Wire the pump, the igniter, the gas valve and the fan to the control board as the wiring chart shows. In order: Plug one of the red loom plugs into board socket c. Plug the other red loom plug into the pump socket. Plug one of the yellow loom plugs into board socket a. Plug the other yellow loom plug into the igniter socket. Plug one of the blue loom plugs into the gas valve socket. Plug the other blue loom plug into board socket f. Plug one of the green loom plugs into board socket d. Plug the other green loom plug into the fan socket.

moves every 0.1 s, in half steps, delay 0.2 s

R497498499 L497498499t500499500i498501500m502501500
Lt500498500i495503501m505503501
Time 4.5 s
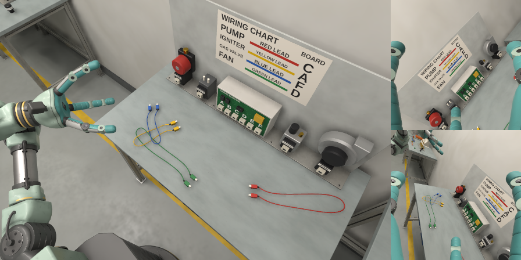C558 R506615246463507592593503537142t500418647i571541647m429541647e547676174 L443610341595507529528512405142t500582647i571459647m429459647e354658357

Lt500480506i483510505m517510505
Lt500475507i483510505m517510505
Lt500475506i483510504m517510504
Lt500471502i483510502m517510502
Lt500468497i483510501m517510501
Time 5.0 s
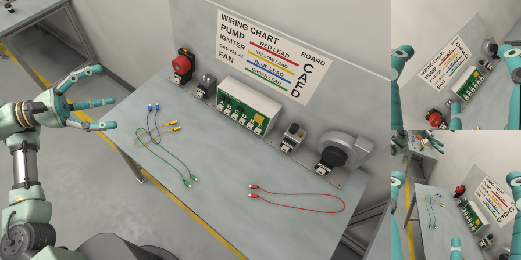C558 R506615246463507592593503537142t500418647i571541647m429541647e547676174 L443610341595507529528512405119t500567651i559466650m441466650e354658357

Lt500468495i483510500m517510500
Lt500469491i483510499m517510499
Lt500471487i487507498m513507498
Lt500473484i490505497m510505497
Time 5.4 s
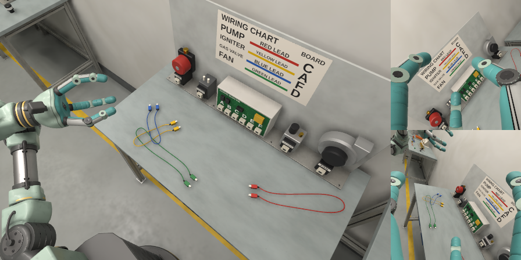C558 R506615246463507592593503537142t500418647i571541647m429541647e547676174 L443610341595507529528512405065t500530651i539477652m461477652e354658357

Lt500475481i494504497m506504497
Lt500478479i495503497m505503497
Lt500482481i496503497m504503497
Lt500485483
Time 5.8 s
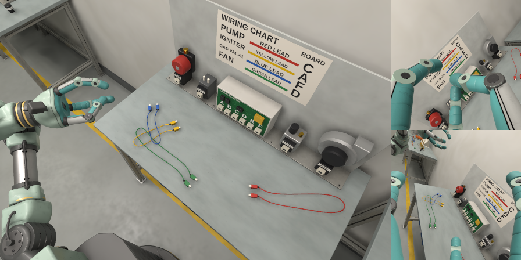C558 R506615246463507592593503537142t500418647i571541647m429541647e547676174 L443610341595507529528512405027t500496634i526485649m474485649e354658357

Lt500489483
Lt500494490
L498496496t500498494
L496496495t500500497
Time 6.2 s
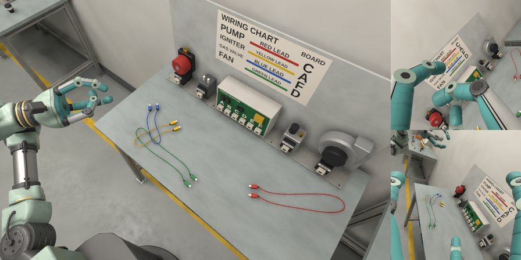C558 R506615246463507592593503537142t500418647i571541647m429541647e547676174 L443610341595507529528512405035t500475612i522488647m478488647e354658357

Lt500501497
L496496495t500500496
L497496497t500500496
Lt500500496
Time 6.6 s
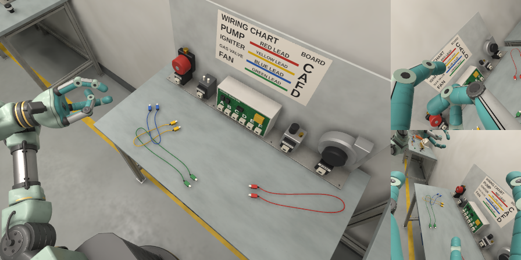C558 R506615246463507592593503537142t500418647i571541647m429541647e547676174 L442610341595507529528512405036t500472604i522488647m478488647e354658357

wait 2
Rt500500499i499499499m501499499
Rt500509502i489494503m511494503 Lt500500501
Rt500525507i483490505m517490505
Rt500525507i483490505m517490505 Lt500499502
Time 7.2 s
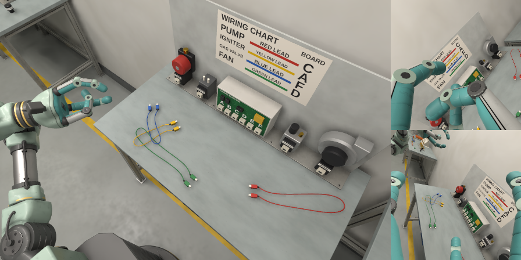C558 R506615246463507592593503537142t500418647i570541647m430541647e547676174 L442610341595507529528512405036t500473599i522488647m478488647e354658357

Rt500526504i483490503m517490503 Lt500499502
Rt500531500i483490502m517490502 Lt500499502
Rt500532496i483490501m517490501
Rt500531492i483490499m517490499
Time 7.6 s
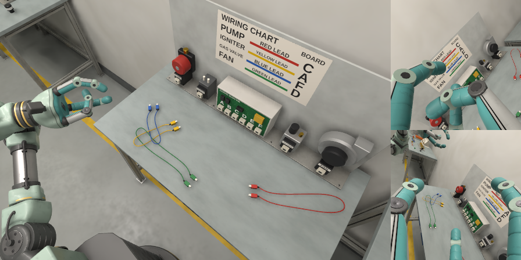C558 R506615246463507592593503537102t500444653i553530652m447530652e547676174 L442610341595507529528512405036t500472601i522488647m478488647e354658357

Rt500530488i485491498m515491498
Rt500528486i489494498m511494498
Rt500526483i491495497m509495497
Rt500523480i493496497m507496497
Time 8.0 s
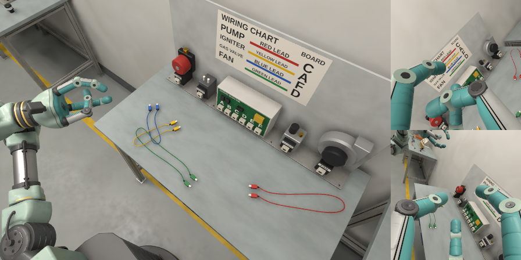C558 R506615246463507592593503537046t500483646i533519651m467519651e547676174 L442610341595507529528512405037t500471602i522488647m478488647e354658357

Rt500519482i494497497m506497497
Rt500516484i496498498m504498498
Rt500513482
Rt500510486
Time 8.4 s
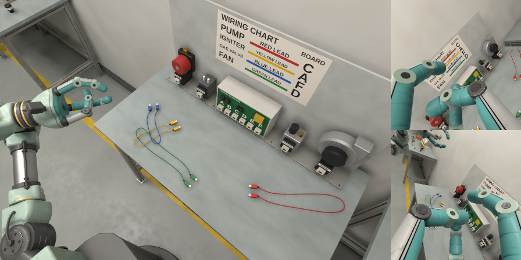C558 R506615246463507592593503537029t500514624i523513648m477513648e547676174 L442610341595507529528512405037t500471602i522488647m478488647e354658357

R497496497t500505491
R496496495t500501495
Rt500500496
Rt500500496
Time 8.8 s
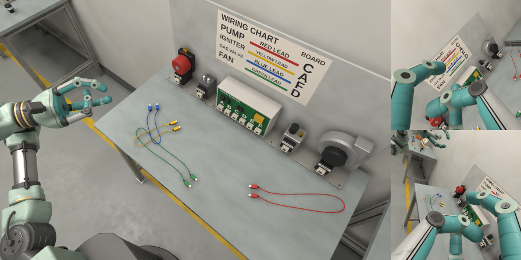C558 R506615246463507592593503537036t500528607i521513647m479513647e547676174 L442610341595507529528512405037t500471602i522488647m478488647e354658357

Rt500500496
Rt500500496
hold
hold
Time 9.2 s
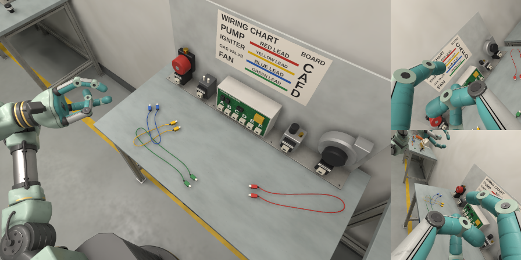C558 R506615246463507592593503537035t500527602i521513647m479513647e547675174 L442610341595507529528512405037t500471602i522488647m478488647e354658357

B502502500
Rt500500501 B510509500
B521519500
R498498512t500501502 B531529501
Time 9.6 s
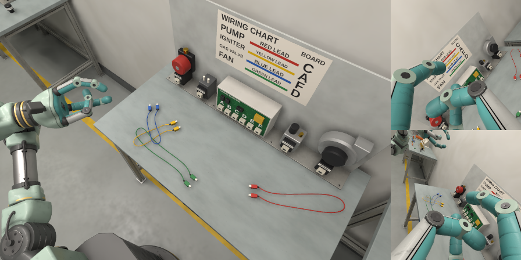C558 R506615246463507592593503537035t500527599i521513647m479513647e547675174 L442609341595507529528512405037t500471602i522488647m478488647e354658357

Rt500501502 B539536501
B546542501
Rt500500501 B549544501
B548544501
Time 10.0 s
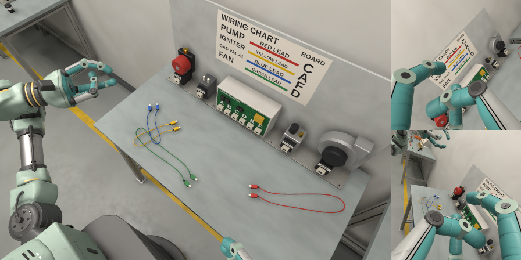C558 R507615264462507592593503537036t500528602i521512647m479513647e548675190 L443610359595507530529512405037t500471602i522488647m478488647e354658372

B544540501
B538535501
B529527501
B519518501
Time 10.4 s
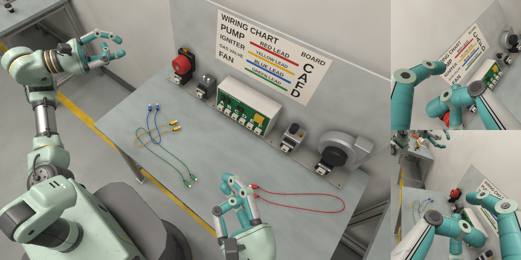C558 R508615291462507592593504538036t500528602i521512647m479513647e549675215 L444610386595507530529511405037t500471602i522488647m478488647e356658398

hold
hold
hold
hold
